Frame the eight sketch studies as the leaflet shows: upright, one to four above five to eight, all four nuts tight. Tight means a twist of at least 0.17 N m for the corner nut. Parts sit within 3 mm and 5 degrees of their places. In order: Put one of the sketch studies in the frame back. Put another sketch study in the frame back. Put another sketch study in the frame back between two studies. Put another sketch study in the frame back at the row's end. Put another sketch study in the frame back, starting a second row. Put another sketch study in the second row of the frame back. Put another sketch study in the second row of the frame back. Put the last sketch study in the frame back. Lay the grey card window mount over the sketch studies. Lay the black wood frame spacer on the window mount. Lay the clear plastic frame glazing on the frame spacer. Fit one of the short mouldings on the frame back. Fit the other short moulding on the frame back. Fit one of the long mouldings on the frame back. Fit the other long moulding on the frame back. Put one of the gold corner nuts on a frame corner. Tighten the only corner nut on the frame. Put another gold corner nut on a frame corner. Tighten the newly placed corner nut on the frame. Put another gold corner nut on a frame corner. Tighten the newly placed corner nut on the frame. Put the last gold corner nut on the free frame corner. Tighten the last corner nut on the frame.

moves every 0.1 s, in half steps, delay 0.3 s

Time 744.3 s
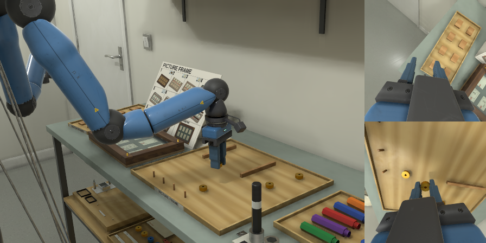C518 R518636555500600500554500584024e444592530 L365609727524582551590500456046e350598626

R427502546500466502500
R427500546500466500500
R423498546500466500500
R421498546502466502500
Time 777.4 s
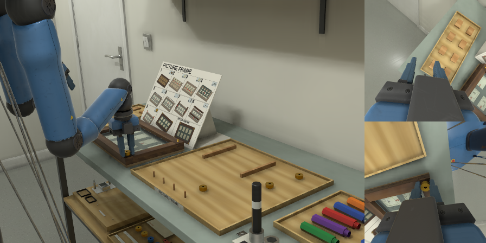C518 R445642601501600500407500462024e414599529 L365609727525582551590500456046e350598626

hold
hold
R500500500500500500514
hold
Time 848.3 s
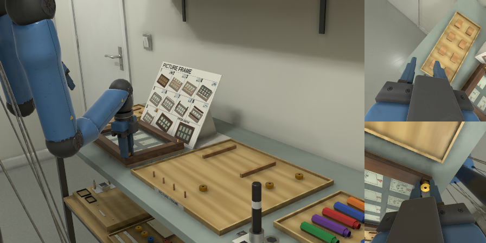C518 R445643601500600500459500409024e414599528 L365609727525582551590500456046e350598626

hold
hold
hold
hold
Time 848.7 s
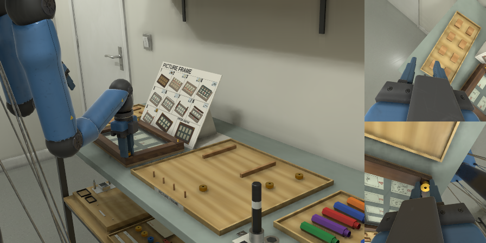C518 R445643601500600500454500411024e414599528 L365609727525582551590500456046e350598626

R500496500
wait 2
R500496500500506500500
R500496500500512500500
R500496500500514500500
R500496500500514500500
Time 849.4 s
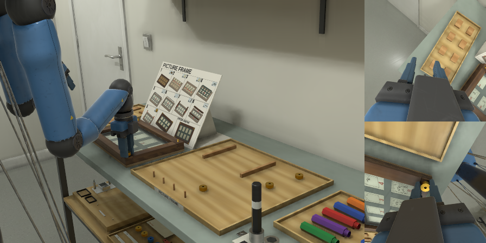C518 R445643601500600500453500412024e414599528 L365609727525582551590500456046e350598626

R500496500500512500500
R500496500502508500500
R500496500502506500500
R500496500500506500500
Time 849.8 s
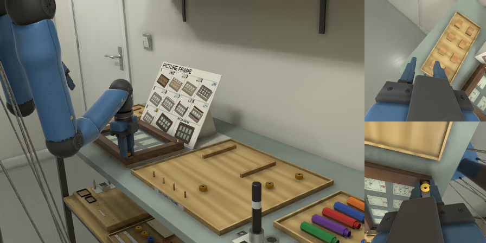C518 R445643601500600500445500417024e414599528 L365609727525582551590500456046e350598626

hold
R500496500500506500500
R500496500500506500500
R500496500500506500500
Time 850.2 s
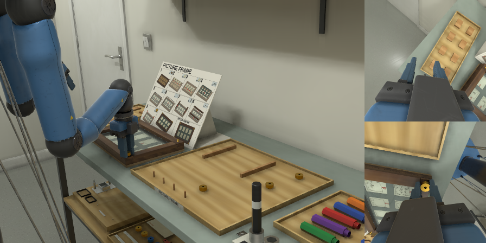C518 R445643601500600501442500419024e414599528 L365609727525582551590500456046e350598626

R500496500500506500500
R500496500500506500500
R500496500500506500500
R500496500500506500500
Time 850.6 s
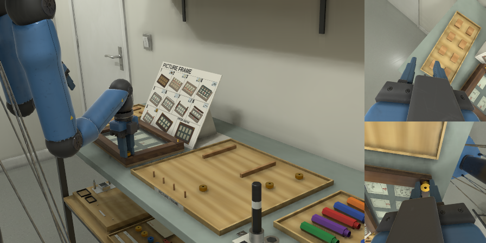C518 R445643601500600501439500421024e414599528 L365609727525582551590500456046e350598626

R500496500500510500500
R500496500500512500500
R502496502500514500500
R502496500500514500500
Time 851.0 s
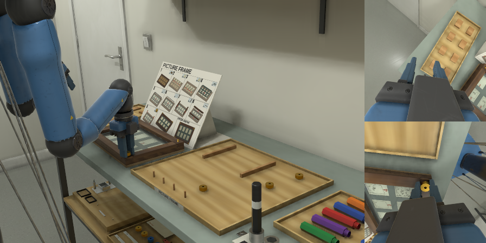C518 R445643601500600500436500423024e414599528 L365609727525582551590500456046e350598626

R500496500502514500500
R500496500500516500500
R500496500500516500500
R500498500500514500500
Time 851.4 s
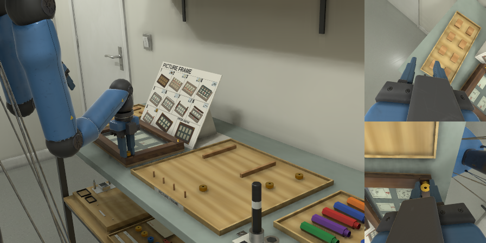C518 R445643601500600500429500429024e414599528 L365609727525582551590500456046e350598626

R498498500500514500500
R498498500500514500500
R498496500500514500500
R498496500500514500500
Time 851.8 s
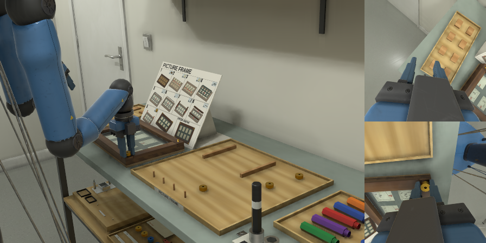C518 R445643601500600500422500437024e414599528 L365609727525582551590500456046e350598626

R498496500500514500500
R498496500502514500500
R500496500502516500500
R500496500500516500500
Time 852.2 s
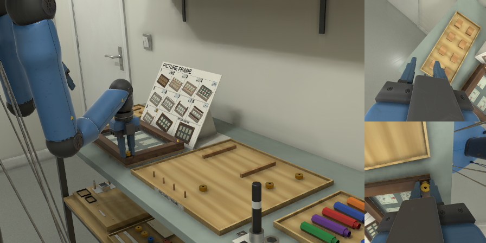C518 R445643601500600500416500445024e414599528 L366609727524582551590500456046e350598626

R500496500500514500500
R500496500500514500500
R500496500500514500500
R500496502500514500500
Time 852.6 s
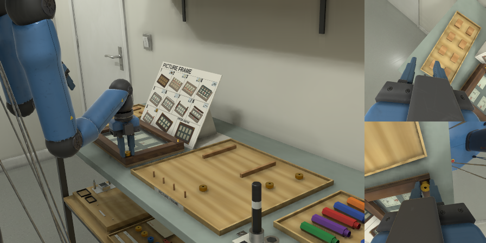C518 R445643601500600501411500454024e414599528 L365609727525582551590500456046e350598626

R500496502500516500500
R500496502500514500500
R500496500500510500500
R500496500500508500500
